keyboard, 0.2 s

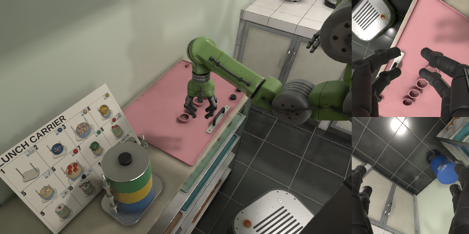R 691 658 1084, 0 100 0, -99 0 -12, 126, tips 18 -74 147, 18 74 147, -18 74 147, -18 -74 147. L 93 694 696, 6 100 -5, -99 7 12, 29, tips 18 23 147, 18 -23 146, -18 -23 147, -18 23 147. Base. Camera 859, 0 72 69, 100 0 0

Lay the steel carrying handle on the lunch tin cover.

L> d28 f21 w29 e8
